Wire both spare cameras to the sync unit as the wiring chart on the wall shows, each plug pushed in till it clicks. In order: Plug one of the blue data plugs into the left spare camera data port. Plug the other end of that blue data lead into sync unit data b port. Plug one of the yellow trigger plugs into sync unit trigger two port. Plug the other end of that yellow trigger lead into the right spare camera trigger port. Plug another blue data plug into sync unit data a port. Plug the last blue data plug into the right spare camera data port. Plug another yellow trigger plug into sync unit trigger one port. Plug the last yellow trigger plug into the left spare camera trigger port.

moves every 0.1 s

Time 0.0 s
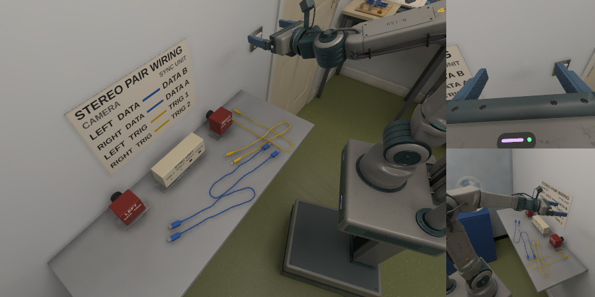C553 R528602439444521580581494558110e641562369

hold
B500500502
B500500509
B500500519
B500500530
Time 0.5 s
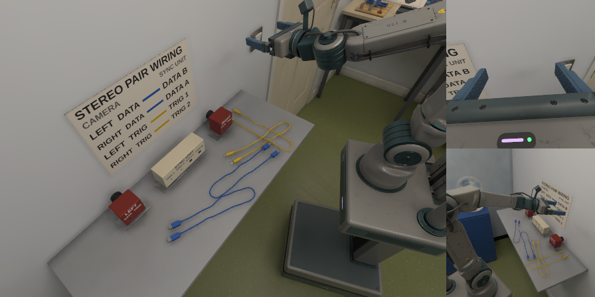C553 R526602435441521578579494561110e641562369

R500500499 B500500538
B500500545
B500500552
B500500559
R500500499 B500500566
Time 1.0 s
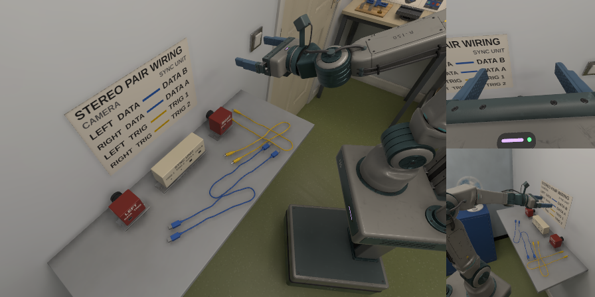C553 R515602410428521566566494575110e641562368

B500500571
B500500575
B500500578
B500500581
B500500582
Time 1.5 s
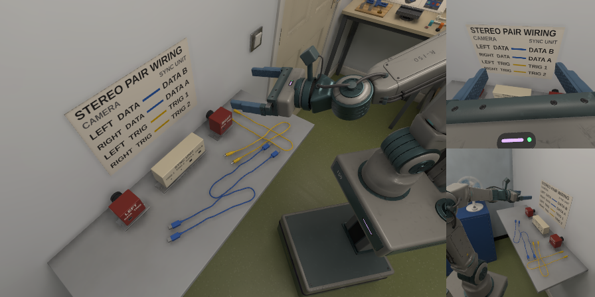C553 R509602375413521545545494589110e642562367

B500500582
R500500500 B500500581
B500500580
B500500577
B500500572
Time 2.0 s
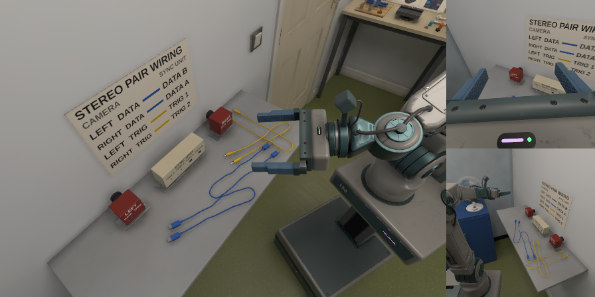C553 R514602330403521514513494599110e642562366

B500500566
B500500560
B500500554
B500500546
R499500501 B500500537
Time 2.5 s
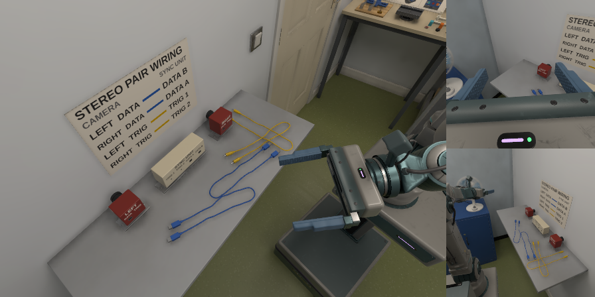C553 R524602305402521495494494600110e643562365

B500500529
B500500520
B500500511
R499500501 B504500503
B515500500
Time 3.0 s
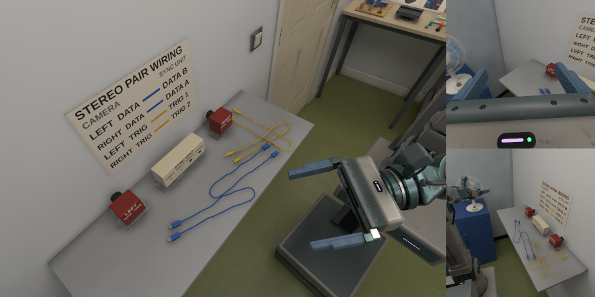C553 R528602297403521489487494599110e643562365

B531500499
B543500499
B547500499
B543500500
B531500500
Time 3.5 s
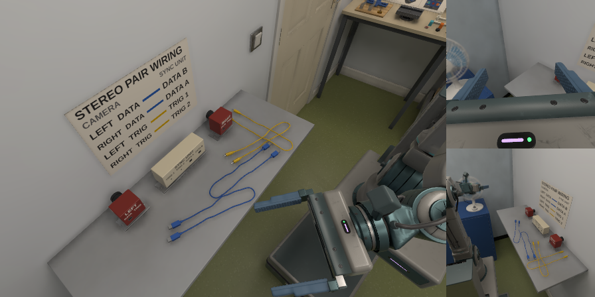C553 R511602281403522489487494599110e628562350

B515500500
hold
hold
hold
hold
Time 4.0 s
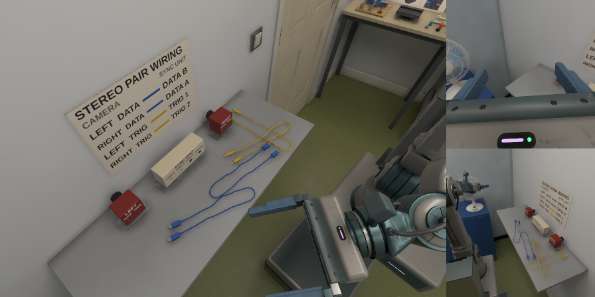C553 R510602280403521489487494599110e625562347

R500500500
hold
hold
hold
R490510500500499499490
R480522500500498498480
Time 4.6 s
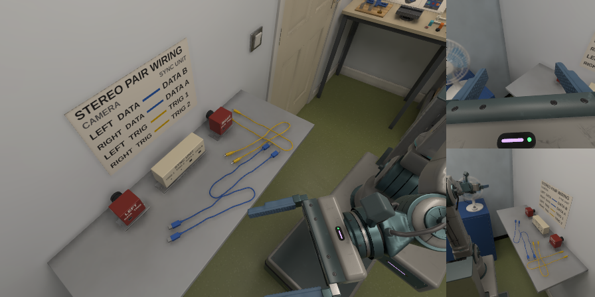C553 R510602280403521488487494599110e624562346

R471533501501497497500
R468539503501496496490
R469543508501496496500
R470544513501496496489
R473544517501496496500
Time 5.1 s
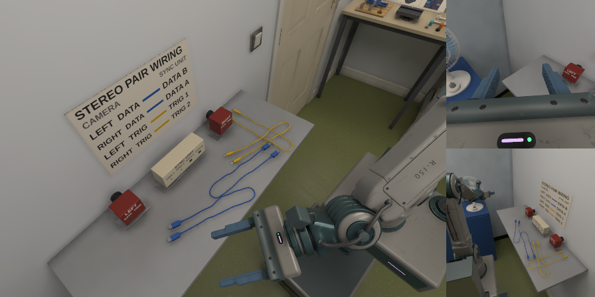C553 R494622283406528483480494598069e610562336

R477542518501496496490
R486529514500497497500
R493516508500498498500
R497508505
R497508505500499499500
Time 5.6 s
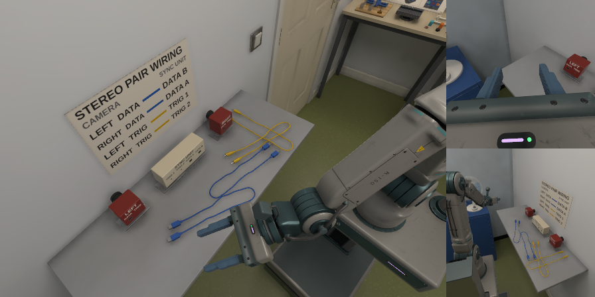C553 R485639291408533478475494597059e601563331

R496509505
R496508505
R496508505501499499500e491501505
R496509505e488501511
R496509507500499499500e486502513
